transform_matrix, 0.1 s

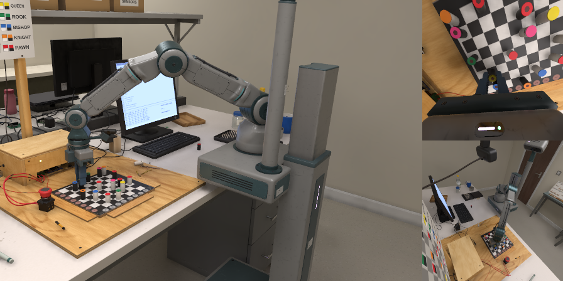R 450 496 40, 0 1 -100, -97 24 0, 17. Base. Camera -580 1248 622, 53 -78 -33, -82 -57 6
matrix: -0.242 -0.970 0.001 0.450 -0.970 0.242 0.010 0.496 -0.010 0.002 -1.000 0.040; gripper: 0.017
base: 0.000 0.000 0.000

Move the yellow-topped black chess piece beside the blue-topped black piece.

matrix: -0.242 -0.970 0.000 0.450 -0.970 0.242 0.009 0.496 -0.009 0.002 -1.000 0.039; gripper: 0.030
